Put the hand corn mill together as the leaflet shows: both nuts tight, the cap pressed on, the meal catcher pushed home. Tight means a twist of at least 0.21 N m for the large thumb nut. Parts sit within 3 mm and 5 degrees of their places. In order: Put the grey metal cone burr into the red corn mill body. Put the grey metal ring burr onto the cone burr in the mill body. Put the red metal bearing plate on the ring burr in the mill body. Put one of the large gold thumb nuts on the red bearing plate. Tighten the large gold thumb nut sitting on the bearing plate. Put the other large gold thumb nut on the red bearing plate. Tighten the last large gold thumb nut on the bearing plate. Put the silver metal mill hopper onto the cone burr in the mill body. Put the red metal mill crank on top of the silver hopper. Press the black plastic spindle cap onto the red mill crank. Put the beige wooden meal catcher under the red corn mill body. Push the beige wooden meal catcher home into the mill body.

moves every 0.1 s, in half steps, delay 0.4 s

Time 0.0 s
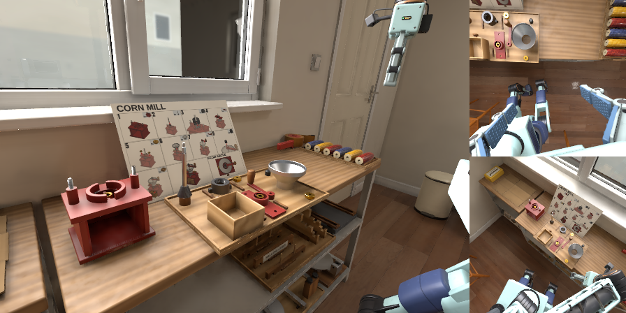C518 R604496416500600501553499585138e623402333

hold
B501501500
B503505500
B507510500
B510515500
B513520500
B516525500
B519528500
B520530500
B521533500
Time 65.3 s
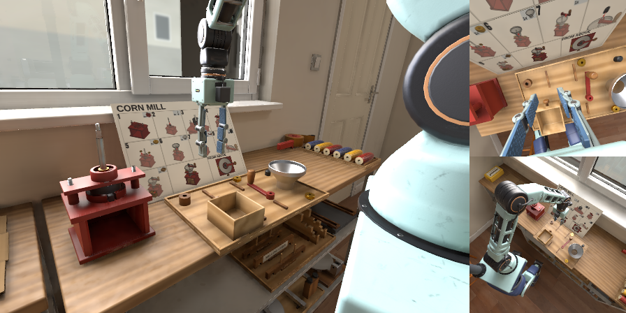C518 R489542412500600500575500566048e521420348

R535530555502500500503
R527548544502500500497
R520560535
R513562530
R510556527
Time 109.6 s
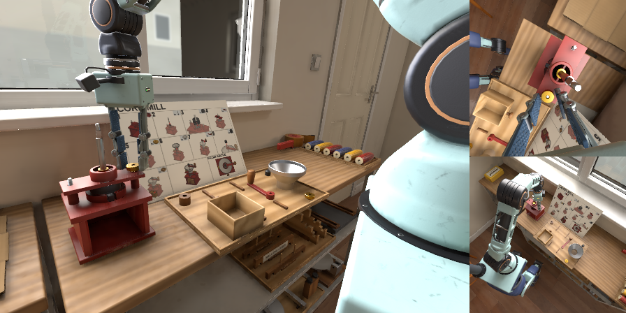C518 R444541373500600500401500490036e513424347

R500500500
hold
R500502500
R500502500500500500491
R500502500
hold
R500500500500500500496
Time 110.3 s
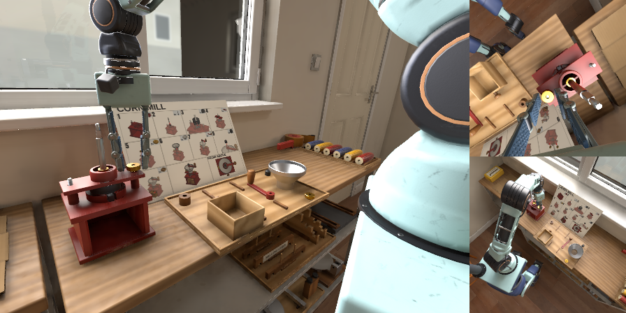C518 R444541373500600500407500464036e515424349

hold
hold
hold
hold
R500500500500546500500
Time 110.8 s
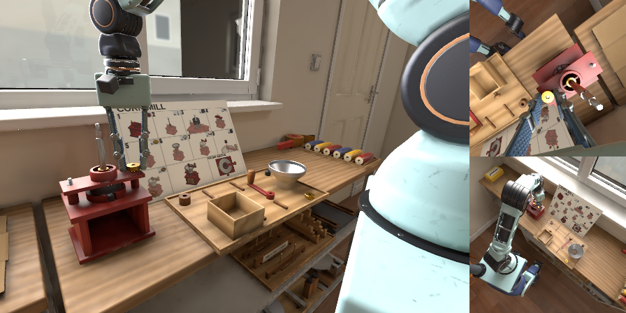C518 R444542373501600500407501464029e514424349

R500500500500590500500
R500500500500606500500
R500500500502608502500
R500500498502608500500
R498500500502606500500
R498500498500606500500
R500500498500608502500
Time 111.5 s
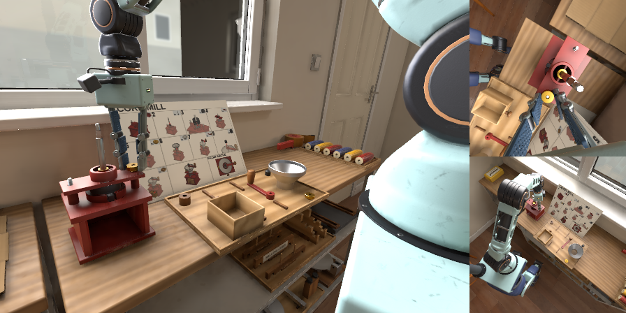C518 R444542374500600499404500527029e512423344

R498500498502608502500
R498500498502600500500
R498500500500562500500
R498500500500520500500
hold
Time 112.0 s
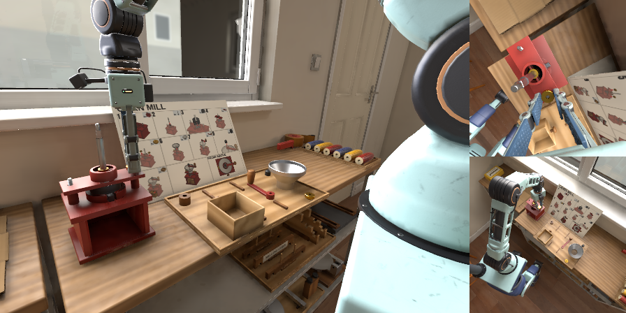C518 R444542374500600500463500593029e508422339

hold
R498500498500544502500
R498500498502590502500
R498500498502608500500
R500500498500608500500
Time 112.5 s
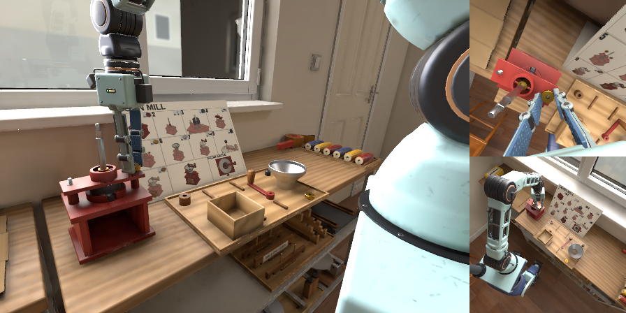C518 R444542375501600501510499599029e506423336

R500500498500608500500
R500500498500608500500e481506469
R500500498502608500500
R500500498502602500500
R500500500500562502500
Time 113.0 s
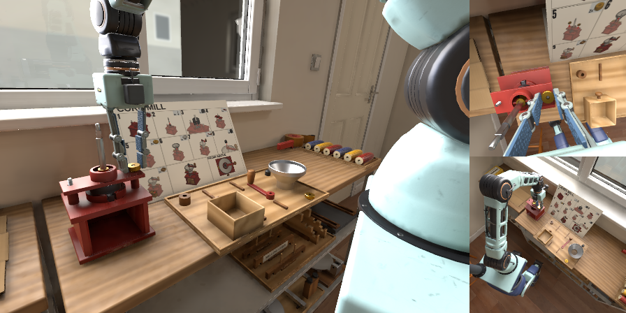C518 R445542375501600501575498566029e503423331

R498500500500522500500
hold
hold
R498500500500546502500
R498500498500590502500
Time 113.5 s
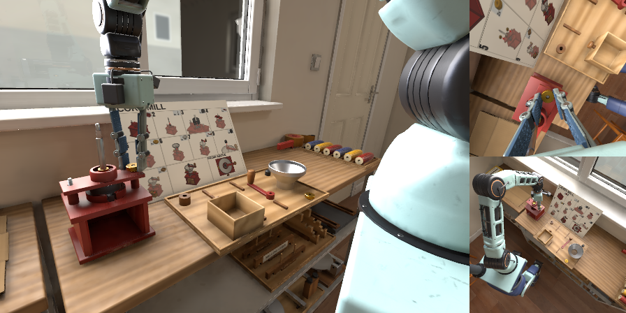C518 R445542374501600501599499484029e499424324

R500500498502606500500
R500500500502608500500
R502500502502606502500
R502500502500600500500
R502502500500564498500
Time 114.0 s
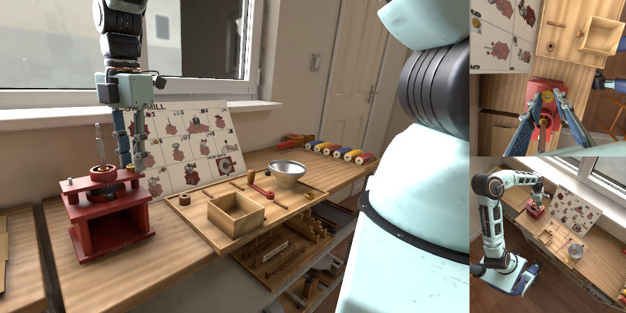C518 R445542374502600500582499443029e496426320

hold
hold
hold
R502500500500544500500
R502500500500586500500
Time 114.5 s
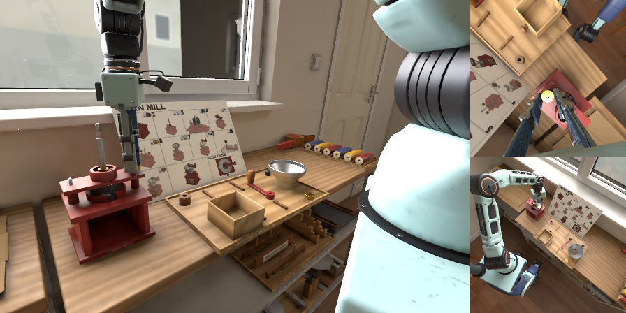C518 R445542373502600500518500402029e493428315

R500500500500600500500
R498500500502592500500
R498500500504558499500
R500500500502522500500
hold
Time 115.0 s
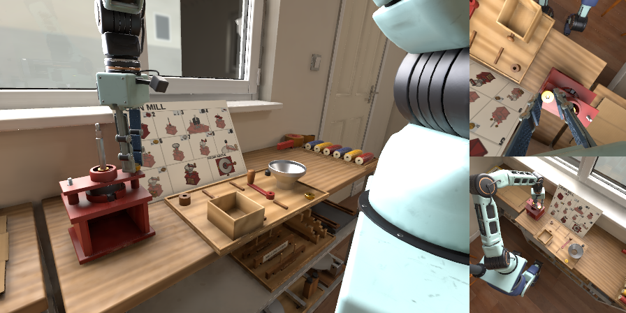C518 R445542373501600498477499403029e491430312

hold
R500500500500500500514
R500500500500500500507
hold
hold
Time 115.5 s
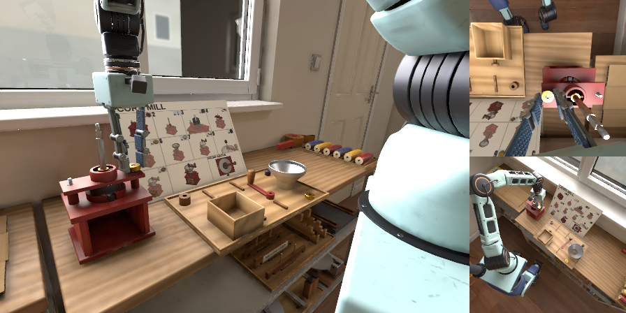C518 R445542373501600499444500417029e489431310

hold
hold
hold
hold
R500500500500456500500
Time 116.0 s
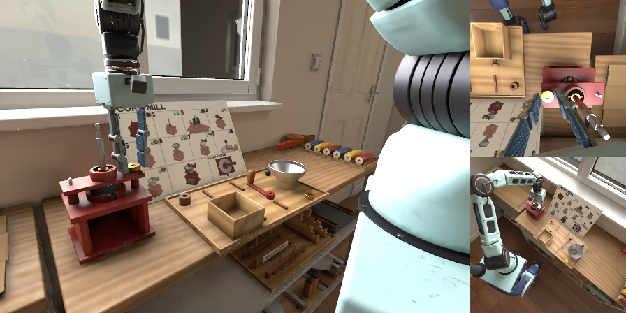C518 R445542373501600499444500417036e489431310

R500500500500410500500
R500500500498394500500
R500500500498394498500
R500500500500394500500
R500500500500394500500
R500498500498394500500
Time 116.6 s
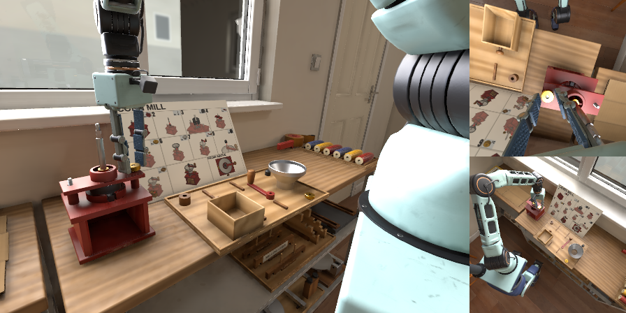C518 R445542373501600500484500401036e492428314

R500500500498394500500
R500500500500396500500
R500500500500394500500
R500500500498394498500
R500500500498392498500e511496520
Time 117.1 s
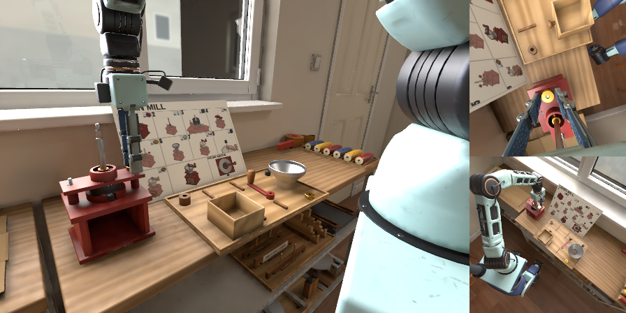C518 R445542374502600500576499435036e497425321

R500500500498396500500
R500500500498396500500
R500500502500394500500
R500500500500396500500
R500500500500396498500
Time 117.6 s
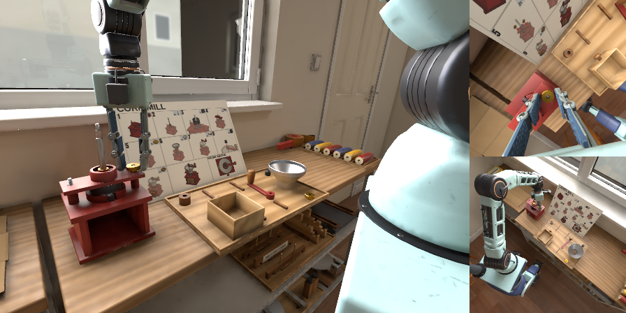C518 R445542375502600501598498521036e501424326

R500500500498392498500
R500500500498392500500
R500500500498396500500
R500500500500396500500
R500500500500394500500
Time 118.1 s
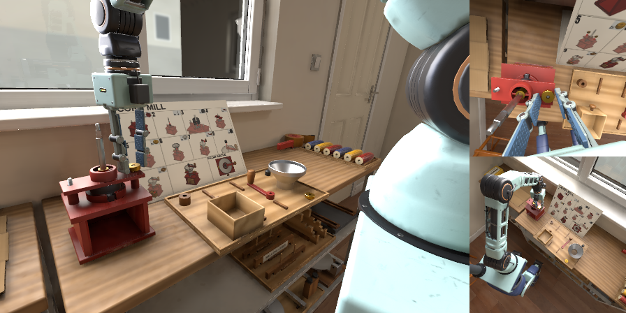C518 R444542375501600502536498593036e505423333

R500500500498394500500
R500500500498394498500
R500500502500394500500
R500500500500394500500
R502500500498394498500
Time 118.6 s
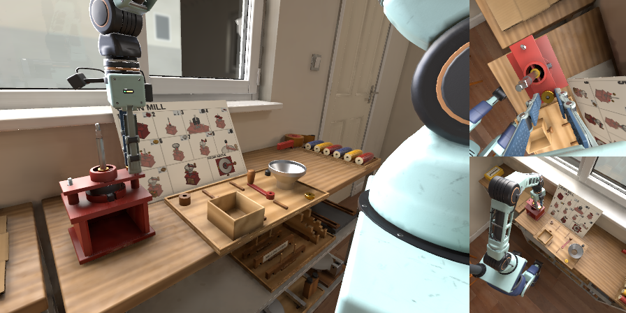C518 R444542374500600501431499573036e510423342

R500502500498402498500
R500500500500440500500
R500500498500478502500
hold
hold
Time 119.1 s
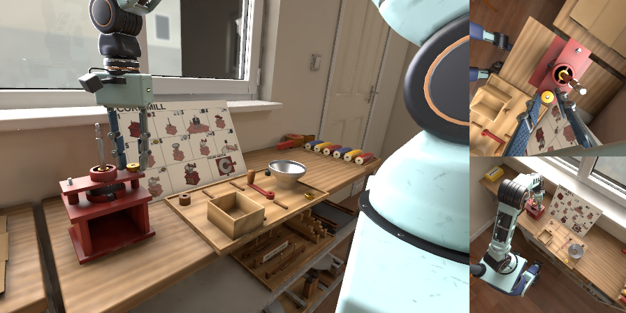C518 R444542373501600500402501481036e514425349

hold
hold
R500500500500500500464
hold
hold
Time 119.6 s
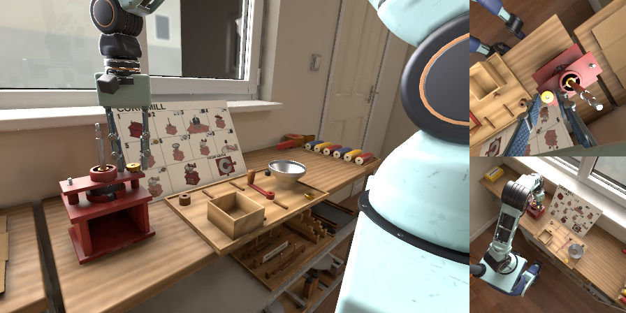C518 R444542373500600500407500464036e515424349

hold
hold
hold
hold
hold
R500500500500546500500
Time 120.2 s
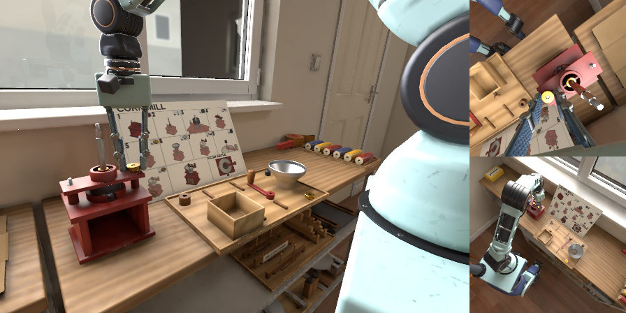C518 R444542373500600500407500464029e515424349

R500500500500582500500
R500500500500560500500
R500500500500522500500
hold
hold
R500500500502546500500
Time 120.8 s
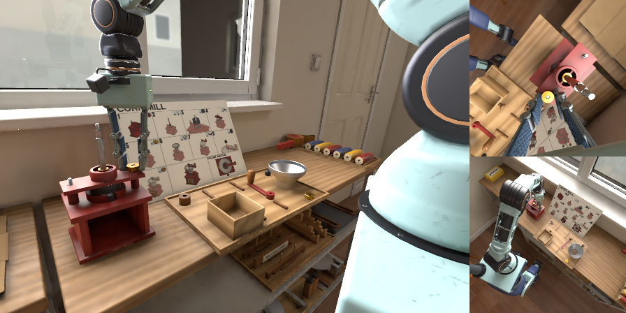C518 R444542373500600500400500499028e513424347

R500500500502584500500
R500500500500562500500
R500498502500522500500
hold
hold
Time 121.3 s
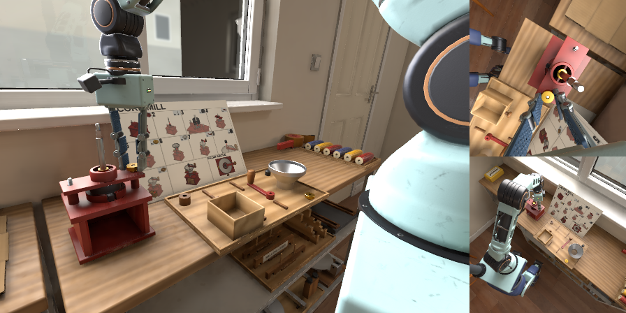C518 R444542374500600500403500525028e512423344

hold
hold
R500498500500546500500
R500498500500582500500
R500498500502562500500
hold
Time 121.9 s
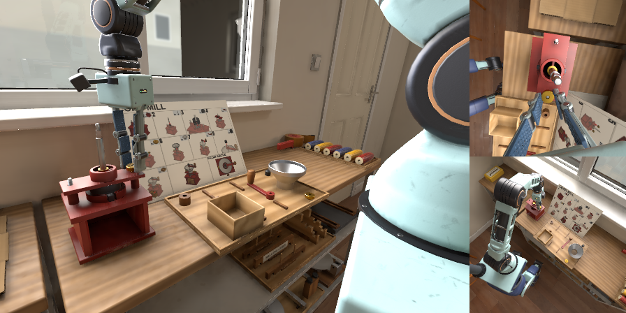C518 R444542374500600500409500542028e511423344

R500498500500506500500
hold
R500498500500510500500
R500498500500548500500
R500498500500580500500
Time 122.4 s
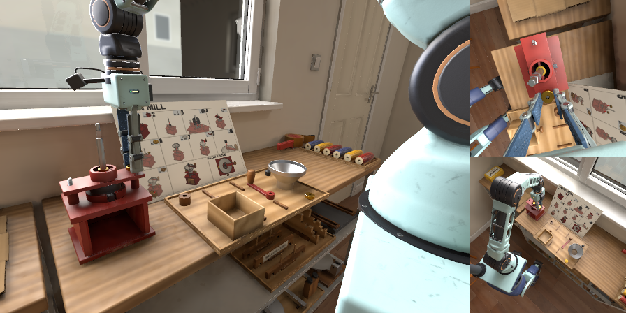C518 R444542374500600501432499573028e510423341

R500498498500560500500
hold
hold
hold
R502498500500532500500
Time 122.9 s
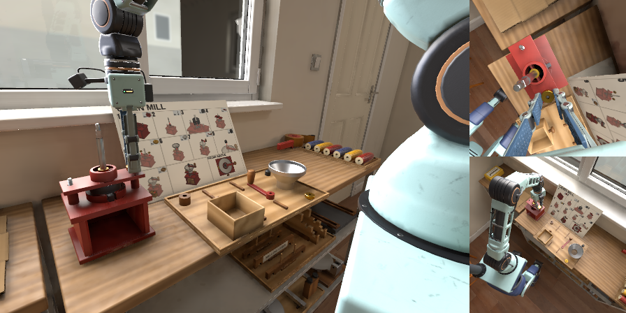C518 R444542374500600501462499593028e508423339

R502498500500556500500
R500498498500540500500
hold
R500500498500504500500
hold
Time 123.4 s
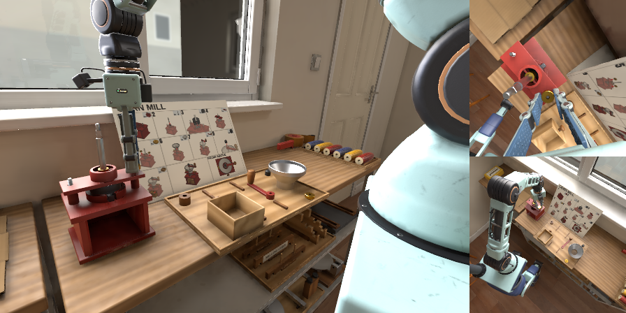C518 R444542375500600501481499598029e507422337

hold
R502500500500534500500
R502500500500564500500
R500500498502548500500
hold
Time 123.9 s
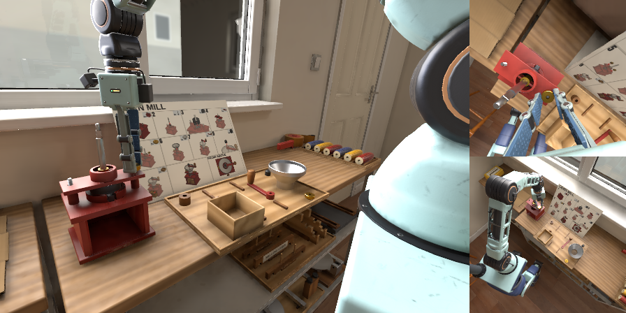C518 R444542375500600501493499600028e507422337

R500500500500506500500
hold
hold
R500500500500502500515
R500500500500502500508
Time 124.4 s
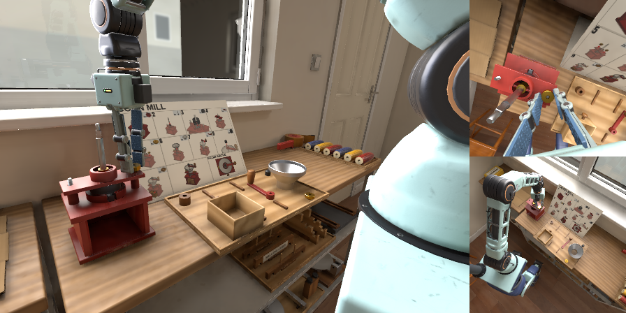C518 R444542375501600502523498597029e506422334

hold
hold
hold
hold
R502482500
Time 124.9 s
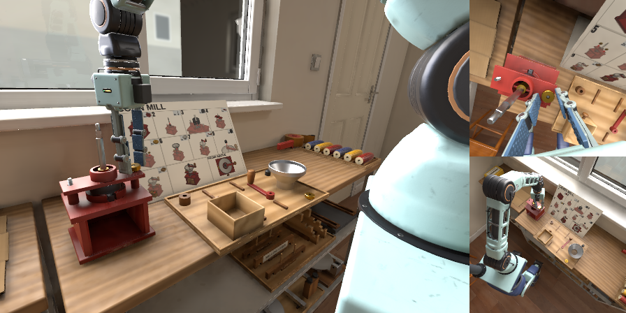C518 R444542375501600502524498597037e506422334

R502464500
R511456504
R526462508500504500504
R551482516498508500500
R572502521498512500500
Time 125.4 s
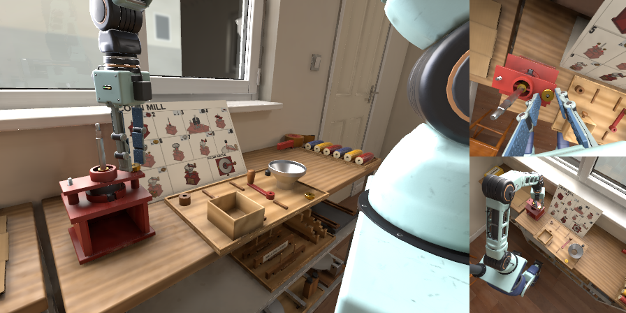C518 R445538375500600502524498597037e507421334

R581510525500512500497
R581510525500512500500
R583510527500514498500
R586510531500514498500
R584510531500512500500
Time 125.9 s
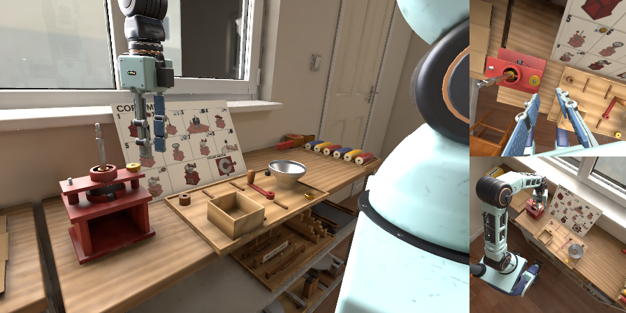C518 R460534379500600501532499595037e517415333

R584510531500514500500
R581510527500514498505
R581510527500512498500
R583510527500512500500
R583510527500514500500
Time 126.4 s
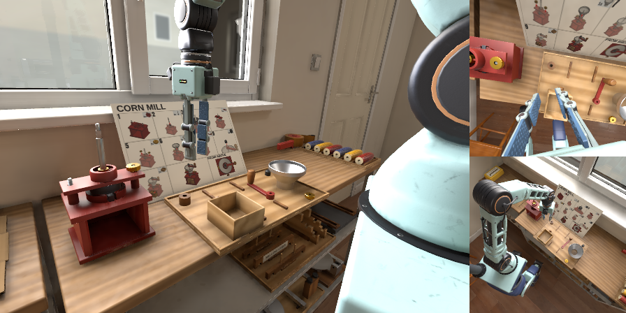C518 R481537387500600501542499591038e525412333

R585510527500514498500
R584510529500514498500
R586510529500514500500
R586512529502512500500
R586512531502512500500
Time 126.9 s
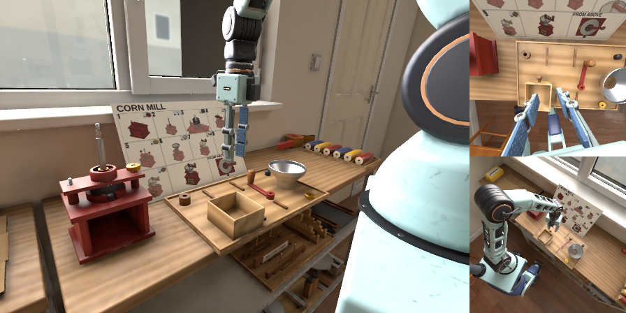C518 R504540394500600501554499584043e532410335

R586510533500514498500
R586510531500514498500
R583510527500512500500
R585510527500514500500e514510524
R581512527500514500500
